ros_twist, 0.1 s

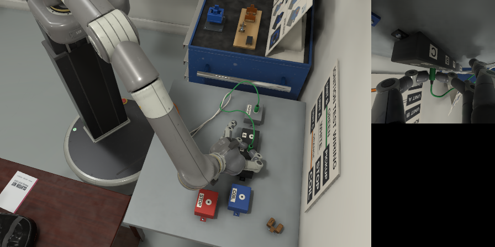R 735 216 50, -4 84 -53, -100 -6 -2, 13, tips 0 -21 159, 30 93 177, 0 15 161, -30 94 177. Base. Camera 1028 -248 976, -45 32 -83, 61 79 -2

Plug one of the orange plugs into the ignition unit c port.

twist: {linear: {x: 0.005, y: -0.036, z: 0.034}, angular: {x: 0.00, y: 0.00, z: 0.00}}
gripper: {position: 0.027}
thumb: {thumb_x: 0.000, thumb_y: 0.000, thumb_z: 0.000}
index: {index_x: 0.000, index_y: 0.075, index_z: -0.043}
middle: {middle_x: 0.000, middle_y: 0.012, middle_z: -0.005}
ring: {ring_x: 0.000, ring_y: 0.059, ring_z: -0.032}
cmd_vel: {linear: {x: 0.000, y: 0.000}, angular: {z: 0.00}}
